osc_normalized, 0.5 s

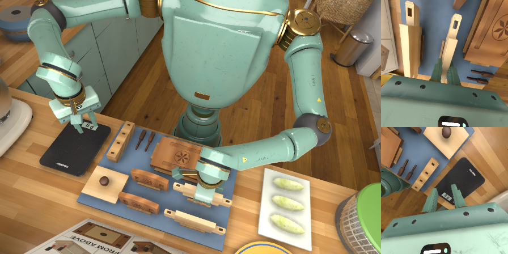R 452 -290 188, 0 0 -100, 81 -59 0, 34. L 505 102 86, 0 0 -100, -100 0 0, 14. Base. Camera 755 74 758, -58 -9 -81, -28 96 9

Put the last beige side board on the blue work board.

[0.000, 0.000, 0.000, 0.000, 0.000, 0.000, 0.39, 0.004, -0.003, -0.061, 0.000, 0.000, 0.000, 1.00, 0.000, 0.000, 0.000]
